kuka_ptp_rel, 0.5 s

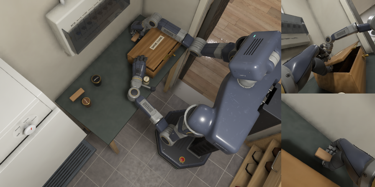R joints 10 52 -22 47 20 -59 0, 706 -185 876, 0 5 -100, 99 11 0, 32, tips 15 21 125, 21 68 126, 4 67 126, -13 67 122, -28 64 109. L joints 25 15 -33 84 95 -56 -72, 506 -22 962, 24 -78 -58, -39 47 -79, 20, tips 15 -29 124, 20 -65 125, 4 -65 125, -13 -66 122, -27 -67 109. Torso joints 611. Base. Camera 156 540 2120, 20 -31 -93, -79 -61 3

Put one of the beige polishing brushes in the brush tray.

R: PTP_REL {A1 0.70, A2 1.72, A3 0.51, A4 5.36, A5 0.28, A6 -6.57, A7 0.51}
R: GRIP(14.2)
R: SET_thumb({thumb_x 1.6, thumb_y 17.1, thumb_z -5.0})
R: SET_index({index_x -0.6, index_y -9.9, index_z -3.6})
R: SET_middle({middle_x 0.0, middle_y -6.5, middle_z -1.9})
R: SET_ring({ring_x 0.0, ring_y -2.4, ring_z -1.0})
R: SET_little({little_x 0.0, little_y -1.3, little_z 0.0})
L: GRIP(16.6)
L: SET_thumb({thumb_x 0.0, thumb_y 0.4, thumb_z 0.9})
